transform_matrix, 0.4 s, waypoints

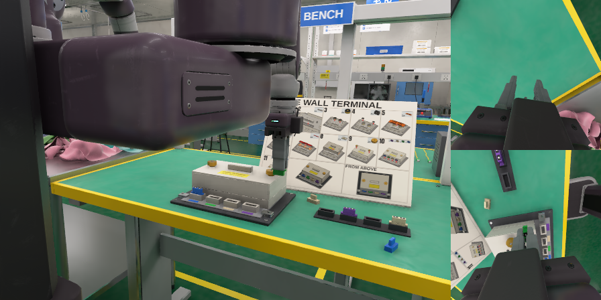R 442 -127 122, 1 -1 -100, -100 0 -1, 8. L 491 353 109, 0 0 -100, -59 81 0, 39. Base. Camera -259 -345 308, 87 45 -21, 46 -89 2
right matrix: -0.003 -1.000 0.010 0.442 -1.000 0.003 -0.011 -0.127 0.011 -0.010 -1.000 0.122; gripper: 0.008
left matrix: -0.809 -0.588 -0.004 0.491 -0.588 0.809 0.002 0.353 0.001 0.004 -1.000 0.109; gripper: 0.039
base: 0.000 0.000 0.000

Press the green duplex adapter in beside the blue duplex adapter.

right matrix: -0.003 -1.000 0.004 0.401 -1.000 0.003 -0.002 -0.001 0.002 -0.004 -1.000 0.112; gripper: 0.000
left matrix: -0.809 -0.588 -0.003 0.491 -0.588 0.809 0.003 0.353 0.001 0.005 -1.000 0.109
